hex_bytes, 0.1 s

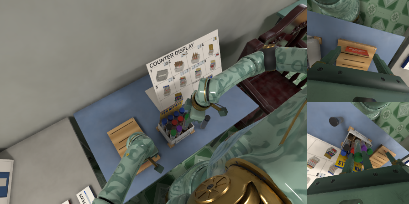R 136 700 340, -16 99 3, -19 0 -98, 25. L -51 811 185, 1 100 -3, -83 -1 -56, 97. Base. Camera 893, -1 86 51, 100 2 0

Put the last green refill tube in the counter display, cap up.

8057FB81F800800800FFF8008008008008008001D6800800800
